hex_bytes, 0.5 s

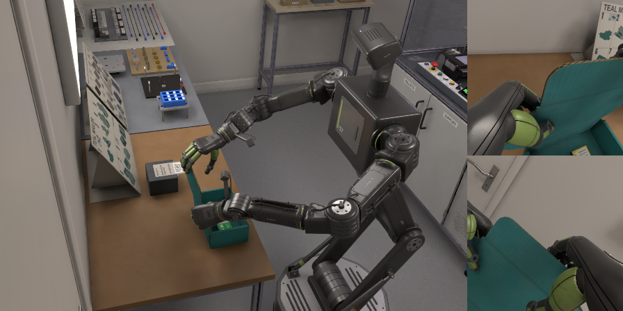R -80 1038 1303, -36 91 -22, -77 -42 -48, 70, tips 15 5 125, 21 90 125, 4 89 125, -12 90 121, -27 91 108. L -57 1126 1196, -6 69 72, 96 -16 23, 0, tips 16 -41 124, 22 -53 125, 6 -53 125, -12 -52 121, -27 -50 109. Base. Camera 1278, 2 60 80, 100 -4 0

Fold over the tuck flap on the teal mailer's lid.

87F57F78391E8037EB473800800800800800800800800800800800800800800800804807800800800800FFF80080080080B7F08098008008008008008008108097F9800800800
